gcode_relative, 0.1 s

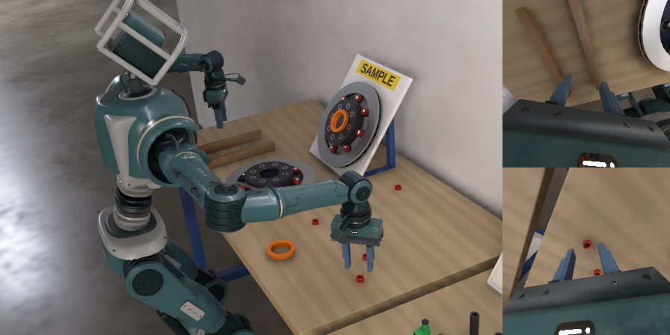R 362 -543 53, 0 0 -100, -70 71 0, 42. L 328 268 148, 1 0 -100, -52 -85 0, 52. Base. Camera -235 -1625 968, 29 84 -45, 92 -38 -13

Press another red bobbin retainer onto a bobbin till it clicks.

T1 G91 G1 X0.6 Y1.2 Z-4.4
